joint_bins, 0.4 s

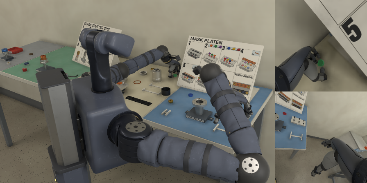R joints 86 53 -51 128 74 -108 65, 449 -204 196, 0 0 -100, 100 0 0, 96, tips 15 -12 123, 21 106 124, 4 106 125, -13 107 122, -28 104 102. L joints 69 48 -48 43 55 -60 11, 691 572 -3, 0 0 -100, -93 -38 0, 23, tips 17 -21 106, 17 -73 108, 6 -44 74, -10 -40 66, -22 -39 60. Torso joints 554. Base. Camera -210 -916 785, 35 82 -45, 91 -42 -5

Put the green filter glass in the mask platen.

128 128 128 128 128 128 128 255 128 128 128 128 128 128 128 128 128 128 128 128 128 128 128 128 128 128 128 128 128 128 36 128 126 128 129 134 128 128 128 128 128 128 128 128 128 128 128 128 128 128
